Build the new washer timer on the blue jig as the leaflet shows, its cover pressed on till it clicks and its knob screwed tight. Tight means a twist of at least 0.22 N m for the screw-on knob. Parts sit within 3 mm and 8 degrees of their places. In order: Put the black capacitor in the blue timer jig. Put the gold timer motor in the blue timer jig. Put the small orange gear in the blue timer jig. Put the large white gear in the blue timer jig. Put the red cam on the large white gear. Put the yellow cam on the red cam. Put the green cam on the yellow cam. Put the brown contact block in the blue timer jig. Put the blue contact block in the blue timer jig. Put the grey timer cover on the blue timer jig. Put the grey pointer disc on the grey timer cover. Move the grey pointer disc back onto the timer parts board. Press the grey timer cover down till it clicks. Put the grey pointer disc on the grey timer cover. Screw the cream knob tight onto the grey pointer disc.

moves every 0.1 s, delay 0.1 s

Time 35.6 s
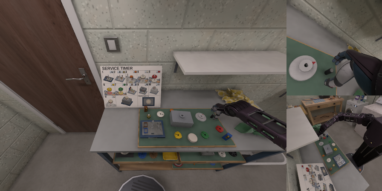C543 R613630341500600500539500592048t512509605i520570605m505569605r492534556l482533550e609569254

R499501499t500508499i500496500m500497499r500500498l500500499
Rt500499500i500499500m500499500r500499500l500500501
Rt500504499i500496499m500495499r499500500l500501500
Rt500501500i500497500m500498500r500500501l500500501
Rt500504500l500500499
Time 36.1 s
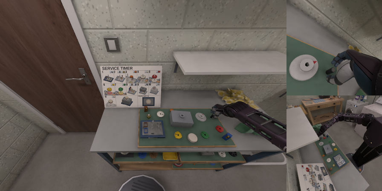C543 R613631341500600500539500592034t513516604i520563605m505563605r492533555l482533550e608569255

Ri500496501m500496501l500499500
Rt500503500i500495500
Rt500503500i500494500m500495500
Rt500504501i500494500m500494500
Ri500495500m500494500l500501500
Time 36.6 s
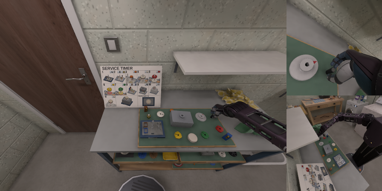C543 R613631341500600500539500592024t513521604i520557605m505558606r492534556l482532550e608569255

Rt500504500i500494500m500495500
Rt500506500i500494500m500494500
Rt500507500i500494500m500494500
Ri500494500m500494500
Rt500501499i500494499m500499499
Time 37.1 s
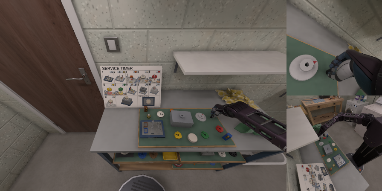C543 R613631341500600500539500592009t513527605i520548606m505549606r492534556l482533550e608569255

Rt500509497i499496498m500496497r500500499
Rt501517494i498494497m500493496r500500497l501500498
Rt502519493m499492496
Rt502515495m499493497
Rr500500498l500500498
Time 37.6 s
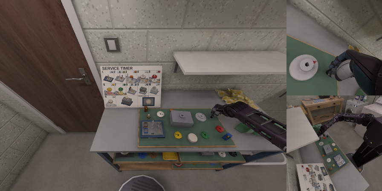C543 R613631341500600500539500592006t513529605i520546605m505548605r492534553l482533549e608569255

R499497499t501513496r500500498
R499492499r500500498l500500498
R496482499500498500500
R491470498500495500500r500500498l501501498
R480461497500487500500
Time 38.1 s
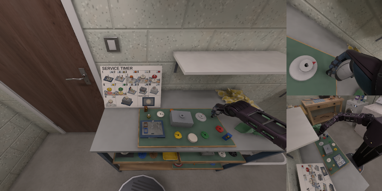C543 R613629341500600500539500592006t513529605i520546605m505548605r492534551l482533546e609568254

R466458495500477500500e506482491
R451464492500466500500t501514495r500501498l500500498e505483493
R437475489500456500500t501516494i498493497m500491496
R429486488499452500500t501517494i498492497
R425494488499453500500t501518493m500490495r499501499l500501499
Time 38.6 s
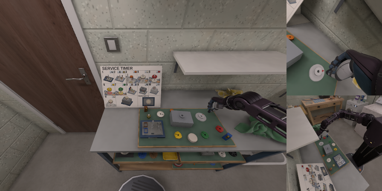C543 R599613339501600500506500600006t513529605i520546605m505549605r492534549l482534544e611561250

R423498488499459501500
R422500488500468501500
R422500487500479501500e490502523
R422501487500489500500
R423501487
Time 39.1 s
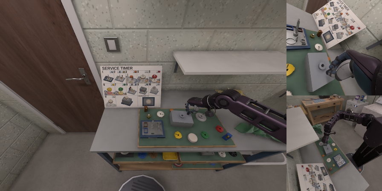C543 R564611334501600500444500583005t513530604i520546605m505549605r491535547l482535543e608562258

R425502487
R431505488500499501500
R441512490
R455520492
R470526494t501515495i499493497m500491496r500501499
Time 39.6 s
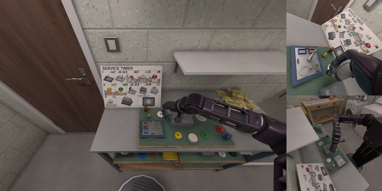C543 R530612328501600500439501579005t513530604i520546605m505549605r491535547l482535543e598567273

R483525496t500512496i499494498m500492497e489515507
R492520498
R497512499i498495498m499492496
R499507500
hold
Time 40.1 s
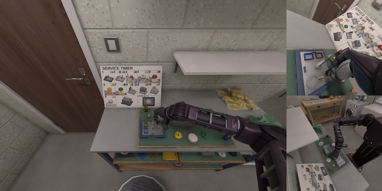C543 R520623326500600500439500579006t513529604i520546605m506549606r491536547l482535542e593573277

hold
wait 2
R501500499
R503501499501500500500
R502503499
R500505500
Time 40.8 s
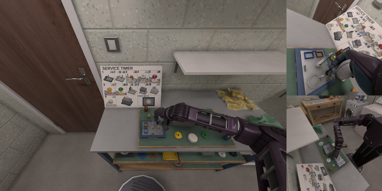C543 R520624326500600500439500579006t513529604i520546605m505549606r491536547l482535542e594574276

R499506500
R499506500
R499507499t501514495m500491496
R500499499t501516494i498493497m500490495
Rt501515495
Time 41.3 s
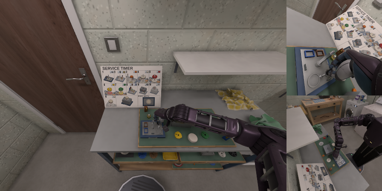C543 R521626327500600501439499579005t513530604i520546605m505549606r491536547l482535542e594575276

R500499500
hold
hold
hold
R499499500502500501500t501512496i499495498m499491496
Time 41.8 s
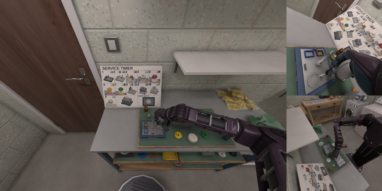C543 R521626327500600501439500579006t512529604i519546605m506549605r491536547l482535542e594575276

R499499499503500502500
R499498499503500503500
R499498499503500503500
hold
R499500500
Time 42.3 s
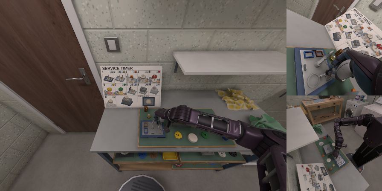C543 R521625327498600504439495579006t513529604i520546605m505549605r491536547l482535542e595576274

hold
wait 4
R498500499
hold
hold
R499500500
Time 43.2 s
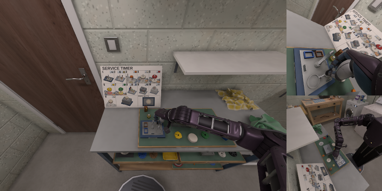C543 R520625327496600505439494579006t513529604i520546605m505549605r491536547l482535542e595576274

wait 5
R499502499
R499504499
R500506499
R499506499
R499505500
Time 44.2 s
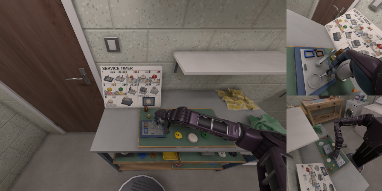C543 R521627327496600505439494579006t513529604i520546605m505549605r491536547l482535542e595577274

hold
Rt500514495
R499500500t501516494i499494498m500490495
hold
hold
